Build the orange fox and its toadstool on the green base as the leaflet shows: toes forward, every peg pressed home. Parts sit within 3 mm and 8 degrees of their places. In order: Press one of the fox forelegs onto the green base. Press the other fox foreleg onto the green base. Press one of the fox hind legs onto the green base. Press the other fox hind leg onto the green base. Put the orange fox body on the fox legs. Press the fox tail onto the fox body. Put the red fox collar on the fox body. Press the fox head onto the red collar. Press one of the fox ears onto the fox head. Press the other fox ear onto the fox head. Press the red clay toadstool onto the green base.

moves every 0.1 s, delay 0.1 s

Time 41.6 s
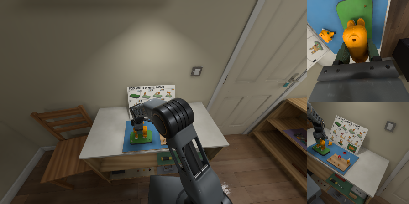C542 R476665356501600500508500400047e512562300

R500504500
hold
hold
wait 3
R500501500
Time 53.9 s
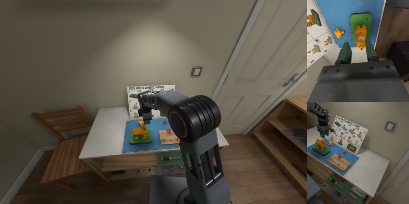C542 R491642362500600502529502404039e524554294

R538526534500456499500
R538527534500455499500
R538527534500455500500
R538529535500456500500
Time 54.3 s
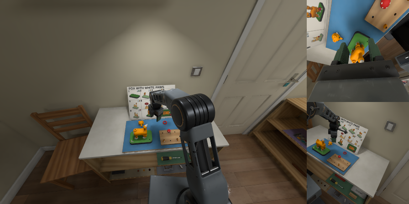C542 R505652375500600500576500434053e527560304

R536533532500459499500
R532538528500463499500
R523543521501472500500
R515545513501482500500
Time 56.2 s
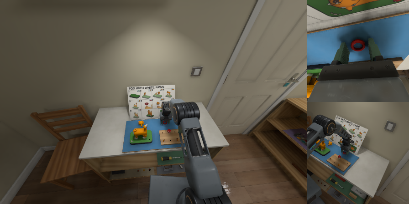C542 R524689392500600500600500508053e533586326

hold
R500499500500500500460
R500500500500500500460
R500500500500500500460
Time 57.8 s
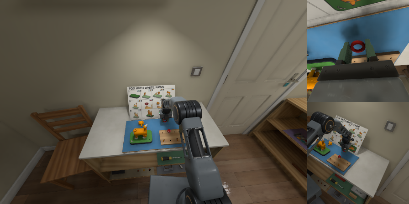C542 R523679391500600500600500508037e533580322

R469457479
R461466474
R456473471
R454477470
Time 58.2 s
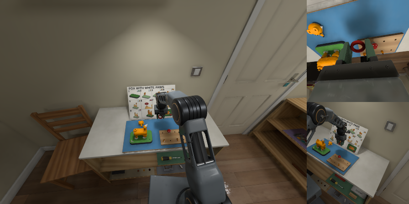C542 R510660383500600500600500508037e528567312

R453477470
R453477471
R453478471
R453480470
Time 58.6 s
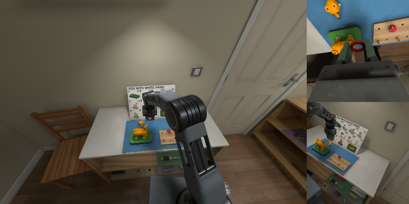C542 R490650370501600500600499508037e521560301

R455482471
R462490475
R471502481
R484519490
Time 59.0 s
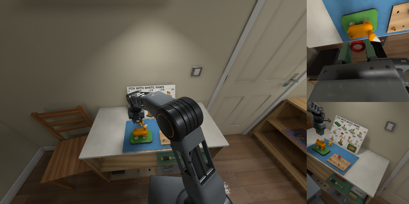C542 R471643358501600500600499507037e515557294

R495532497
R500534500
R501527500
R501515500
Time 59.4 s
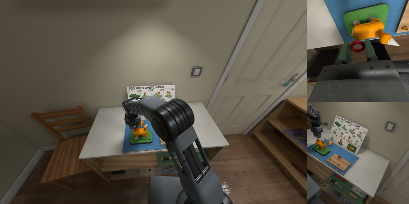C542 R467655355500600499600500508037e510561297

hold
hold
hold
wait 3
R499501501500501500500
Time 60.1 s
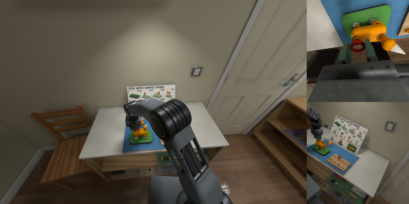C542 R467658355500600500600500508037e510562298

R498502501
R498505500
R499507500
R500509500
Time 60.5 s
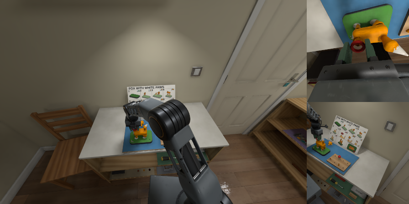C542 R466659355500600500600500507037e510562298

R500509501
R500508500
R500507500
R500505500
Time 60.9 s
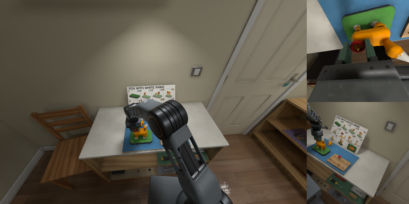C542 R466663356500600500600500507037e509564299

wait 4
R500500500500500500514
R500500500500500500512
hold
hold
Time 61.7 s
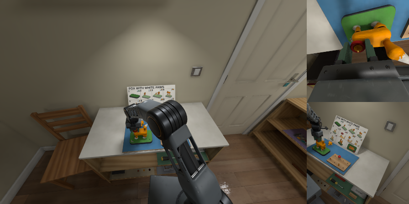C542 R466664356501600500600500507040e508564300

hold
hold
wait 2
R501489503
R501480509500499500500
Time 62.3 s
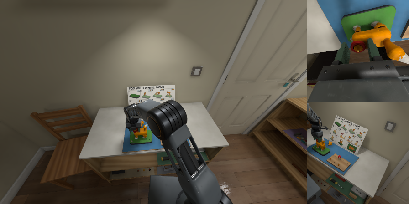C542 R467663356501600499600500507049e508564300

R504485525500498500500
R506497543500497500523
R508510554500496500500
R508520556500495500500
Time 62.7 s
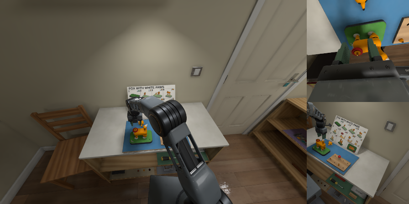C542 R469660372500600500599500511053e509571308

R508531552501496500500
R507538545501497500500
R505537528
R501530511501499500500
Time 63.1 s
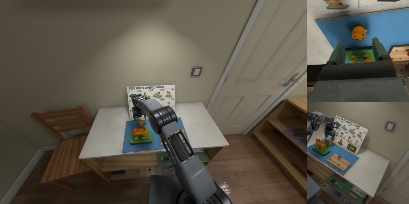C542 R472672390501600499599500516072e508588318

R499517502
hold
hold
hold
hold
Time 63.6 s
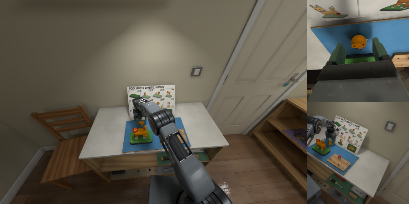C542 R472678391501600500599499516072e508595321

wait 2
R501503498495500500500
R502506497489499499500
R502509497488499498500
R501511496490500498500
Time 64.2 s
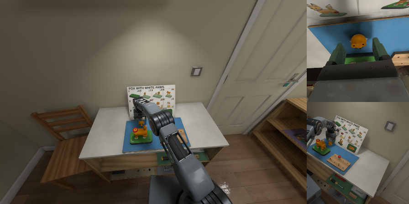C542 R472680390502600490599500517072e508603324

R500514497494500499500
R500517499
R500514500
R500510500
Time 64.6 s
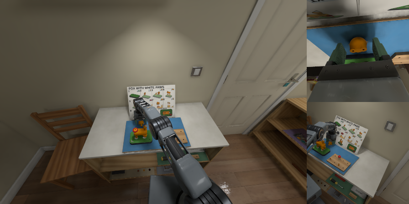C542 R472686389503598483599500517072e507612325

R500505500
hold
R500500500
R500500500500500500460
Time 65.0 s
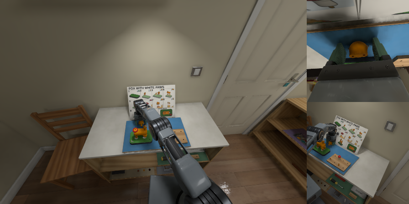C542 R472688389503599483599500517072e507613325

R500500500500500500460
R500500500500500500460
R500500500500500500460
R500500500500500500460
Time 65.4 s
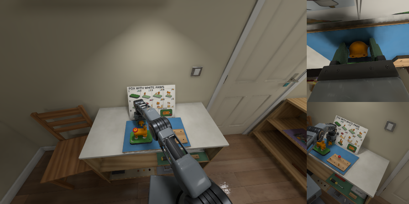C542 R472688389503599483599500517056e507613325

R500500500500500500490
R500500500500500500490
R500500500500500500490
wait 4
R500485500
R500467498
R499451491500501500500
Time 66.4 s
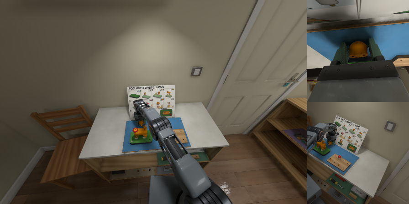C542 R472686389503598483599500517055e507611325

R497445482
R494446470500502500500
R492452459499503500500
R492460450499504500500
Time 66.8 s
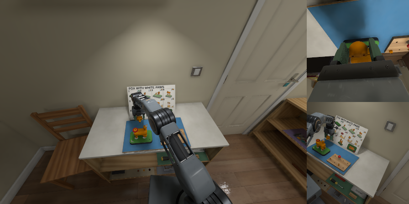C542 R471665382502599484599500515055e508589318

R491468447499504500500
R493480454499504500500
R495493465499503499500
R497509481
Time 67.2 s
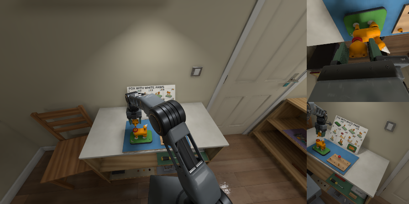C542 R467651359501599483600500509055e510566303

R499518493
R500514500
hold
R500500500
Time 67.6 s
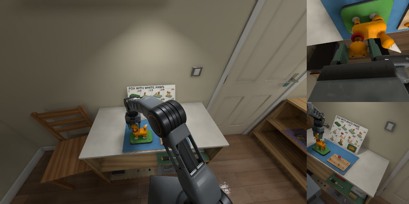C542 R466656356502598482600499508055e509567303

hold
hold
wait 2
R500501500501500501500
R500502500501500502500
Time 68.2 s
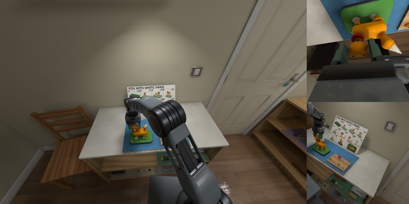C542 R466656356502598483600500508055e509567303

R501505499
R501508500
R500510500
R500509500
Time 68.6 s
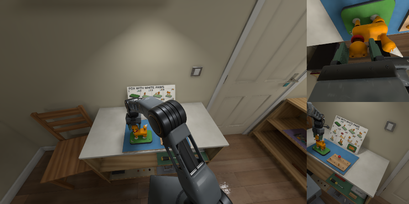C542 R466658356500599483600501508055e509567303

R500507500
hold
hold
hold
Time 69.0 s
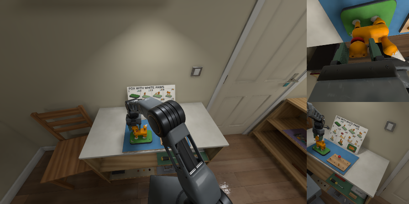C542 R467660356500599483600501508055e509568304

hold
R500500500
hold
hold
hold
R500500500500500500514
R500500500500500500512
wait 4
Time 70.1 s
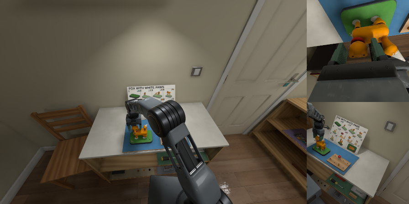C542 R467660356500599483600501508067e509568304

hold
hold
R500486500
R500471500
R500456500
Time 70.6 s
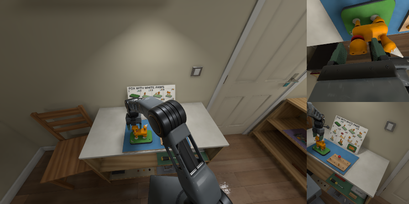C542 R466654356500599483600501508067e510565302

R502451499500499500500
R512460499501497500500
R526477498502495500460
R542496497502493500460
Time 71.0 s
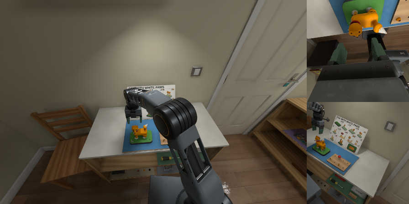C542 R470638356500599485599501512067e514560298

R555509496503490500460
R561516496504489500500
R561518496504489500500
R561519496504488500464
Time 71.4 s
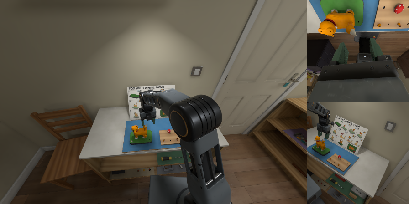C542 R493642354501599490597501526054e524553292

R562520497503488501500
R561519497503489501500
R560520496504489500500
R558524496504489500500
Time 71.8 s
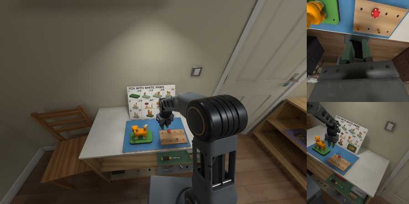C542 R523652352501600496590501544023e536549288

R554531496503490501500
R541542497502493501500
R528550498502495500500
R514545500
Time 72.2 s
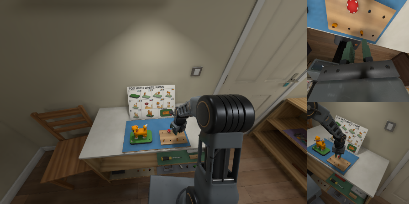C542 R540666351499600499585501553023e541551293

R505534500
R500518500
hold
hold
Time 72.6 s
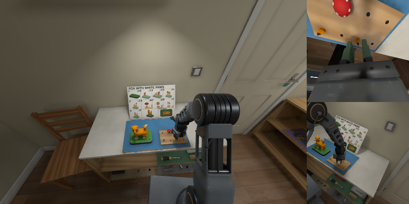C542 R542678350500600500584500555023e543557303

hold
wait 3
R500506501500501500500
R500512501500503500500
R500515501
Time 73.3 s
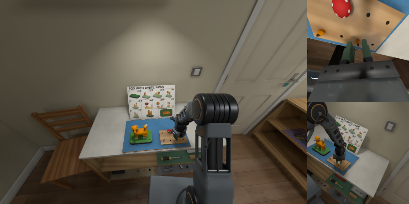C542 R542679351500600500584500554023e542558303

R500514500
R500512500
R500509500
R500505500
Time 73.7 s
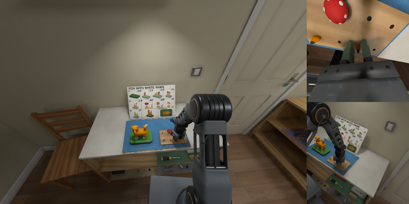C542 R542685351500600500585500552023e543561307

hold
hold
R500500500500500500477
hold
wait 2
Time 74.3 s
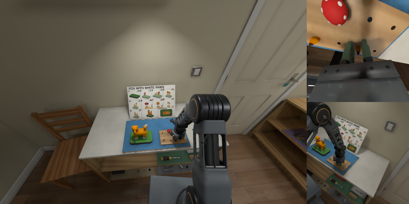C542 R542686351500600500585500552018e542562308

hold
hold
hold
hold
R500486500
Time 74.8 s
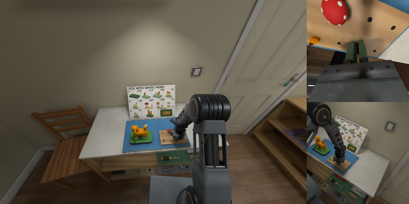C542 R542686351500600500585500552010e542562308

R498471500500499500500
R493457500500497500500
R486450500500494500500
R475451502500489500500
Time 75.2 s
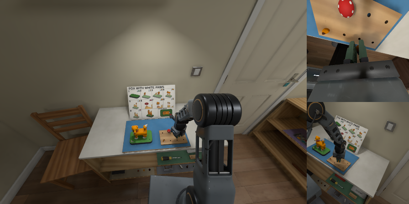C542 R539669351500600501583499556010e541553296

R463457503499484500500
R452467504499480500500
R446476504500478500500
R444480504500476501500
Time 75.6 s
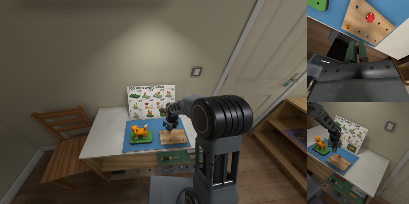C542 R520654352501600501564499577010e535549289

R443480504499476501500
R443481504499476500500
R443481504500476500500
R443481504500476501500
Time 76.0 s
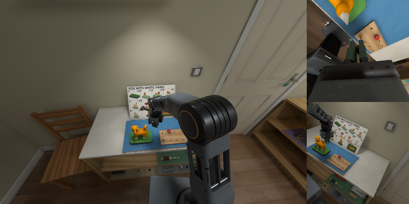C542 R499646353501600500537500593010e529550288

R443482504500476501500
R445487504500476500500
R451493504500479500500
R467505503500486501500
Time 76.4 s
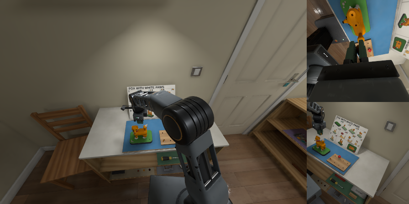C542 R473639355501600500499500600010e517555292

R481517501500492501500
R493524500
R498523500500499500500
R501514500
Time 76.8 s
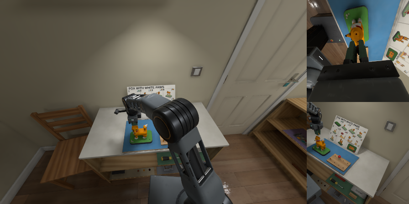C542 R468648355500600500492500600010e513559295

R501505500
hold
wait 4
R500501499
R501503499
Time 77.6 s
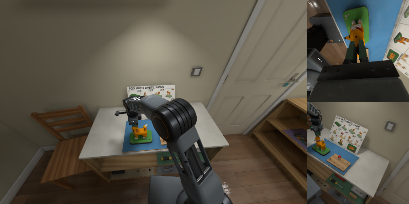C542 R468649355500600500492500600010e512559295

R501505499
R501507500
R500508500
R501507500
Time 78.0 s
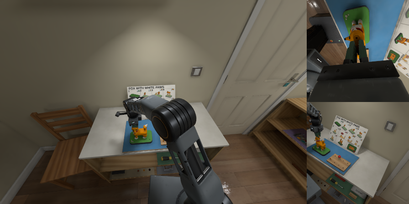C542 R468651355500600500492500600010e512559296

R501504500
hold
hold
hold
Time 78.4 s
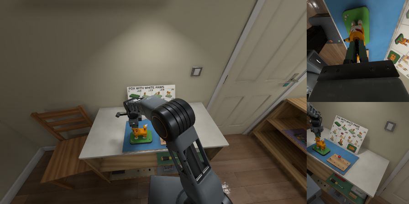C542 R468652355500600500492500600010e512560296

hold
R500500500
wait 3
R500500500500500500514
R500500500500500500510
hold
hold
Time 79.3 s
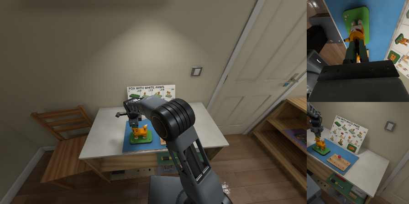C542 R468652355501600500492500600016e512560296

hold
hold
hold
hold
R501487500
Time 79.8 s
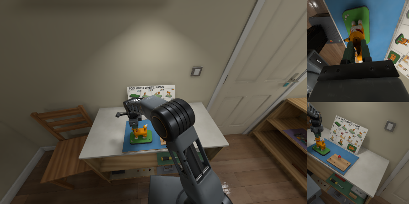C542 R468652355500600500492500600020e512560296

R501473499
R503464499
R508466499500498500500
R523481497500495500500
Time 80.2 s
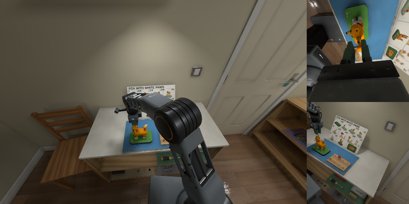C542 R469641355500600500491500600020e514557293

R539499493500492500503
R550514491500490500500
R555523489500488500500
R556526489499488500500
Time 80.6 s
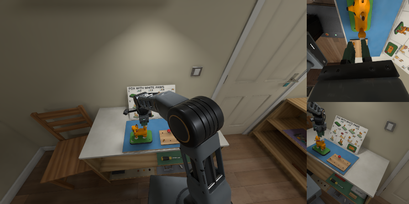C542 R487642352500600501479499598020e522551288

R555527490500489500500
R552532491500489500500
R546539491500490499500
R533548494500493499500
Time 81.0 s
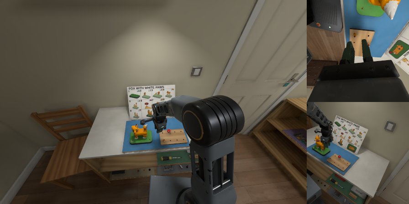C542 R510655347499600500462499593023e530549287

R520552497500496499500
R509545498
R502532499
R500517500
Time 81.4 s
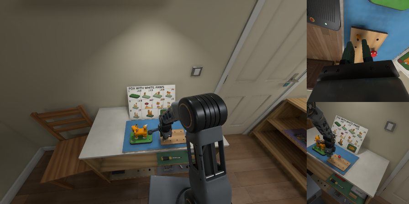C542 R517675346500600500457500590023e531555297

hold
hold
hold
hold
